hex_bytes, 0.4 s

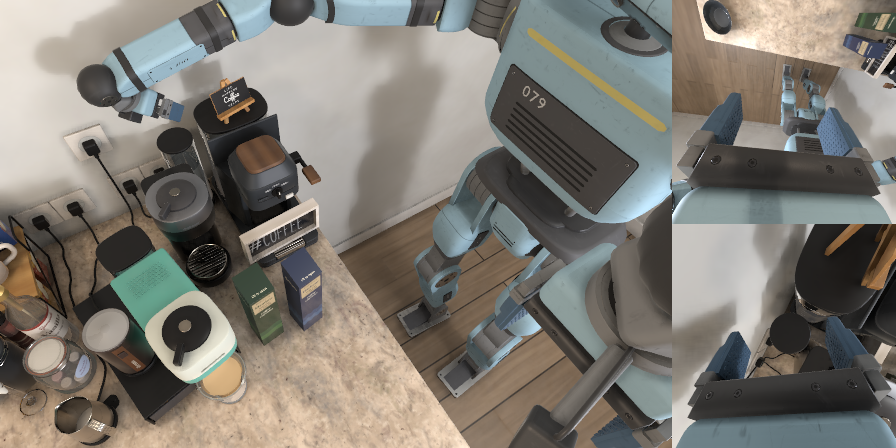R -388 702 770, 25 79 56, 92 -1 -40, 94. L 185 346 97, 0 100 0, -52 0 86, 94. Camera 1076, 2 84 55, 100 -2 0

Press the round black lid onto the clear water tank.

done
